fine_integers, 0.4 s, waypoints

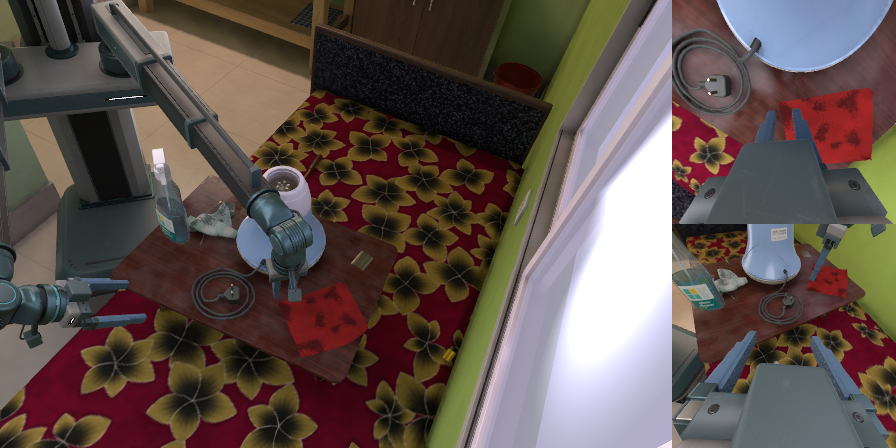R 841 124 371, -24 75 -62, 96 30 -1, 80. L 840 438 283, -14 0 -99, -1 100 0, 24. Camera 1436 264 1245, -60 28 -75, 31 94 10
84150,12390,37149,-13851,-18699,-6618,8000,83994,43808,28298,129,-29991,-1,2422

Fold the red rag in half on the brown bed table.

84154,12376,32695,-13833,-18685,-6630,8000,83932,43584,23809,121,-29990,-16,2422
